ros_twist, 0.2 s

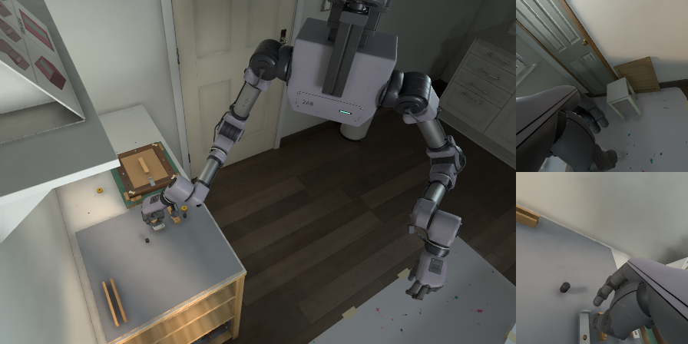R 401 -518 63, 2 -6 -100, 36 -93 6, 3, tips 15 34 125, 22 60 126, 5 43 74, -11 40 66, -27 38 59. L 401 401 202, 1 -1 -100, -100 1 -1, 34, tips 15 -23 124, 23 -71 125, 5 -71 125, -11 -40 66, -27 -38 60. Base. Camera 973 2 1142, -66 -15 -73, -31 95 8

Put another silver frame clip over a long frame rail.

right_twist: {linear: {x: 0.022, y: -0.010, z: -0.061}, angular: {x: 0.01, y: -0.04, z: -0.04}}
right_gripper: {position: 0.003}
right_thumb: {thumb_x: 0.000, thumb_y: 0.000, thumb_z: 0.000}
right_index: {index_x: 0.000, index_y: 0.000, index_z: 0.000}
right_middle: {middle_x: 0.000, middle_y: 0.000, middle_z: 0.000}
right_ring: {ring_x: 0.000, ring_y: 0.000, ring_z: 0.000}
right_little: {little_x: 0.000, little_y: 0.000, little_z: 0.000}
left_twist: {linear: {x: 0.000, y: 0.000, z: 0.000}, angular: {x: 0.00, y: 0.00, z: 0.00}}
left_gripper: {position: 0.034}
left_thumb: {thumb_x: 0.000, thumb_y: 0.000, thumb_z: 0.000}
left_index: {index_x: 0.000, index_y: 0.000, index_z: 0.000}
left_middle: {middle_x: 0.000, middle_y: 0.000, middle_z: 0.000}
left_ring: {ring_x: 0.000, ring_y: 0.000, ring_z: 0.000}
left_little: {little_x: 0.000, little_y: 0.000, little_z: 0.000}
cmd_vel: {linear: {x: 0.000, y: 0.000}, angular: {z: 0.00}}
